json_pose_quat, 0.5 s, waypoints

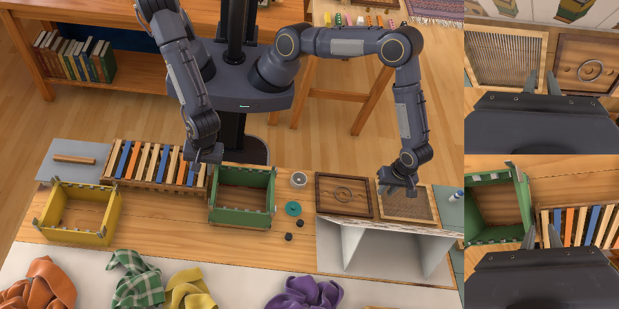R 459 -47 165, 1 0 -100, 0 -100 0, 26. L 400 565 60, 0 0 -100, 0 -100 0, 21. Camera 1058 42 1122, -57 -1 -82, -9 99 6
{"right": {"position": [0.459, -0.047, 0.165], "rotation": [0.002, 1.000, 0.000, 0.004], "gripper": 0.026}, "left": {"position": [0.400, 0.565, 0.060], "rotation": [0.000, 1.000, -0.001, -0.001], "gripper": 0.021}}

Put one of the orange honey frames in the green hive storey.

{"right": {"position": [0.408, -0.123, 0.132], "rotation": [0.001, 1.000, 0.000, -0.001], "gripper": 0.023}, "left": {"position": [0.400, 0.566, 0.060], "gripper": 0.031}}
